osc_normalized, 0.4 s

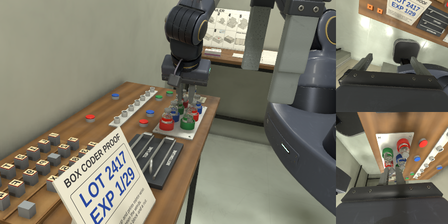R 385 -136 97, -10 -49 -87, 98 -19 0, 18. L 329 292 282, 0 0 -100, 0 -100 0, 110. Camera 425 597 353, 0 -92 -38, -100 -4 9

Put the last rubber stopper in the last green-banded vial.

[-0.060, 0.004, -0.084, -0.065, 0.000, -0.036, 0.72, 0.000, 0.002, -0.001, 0.000, 0.000, 0.000, -1.00]
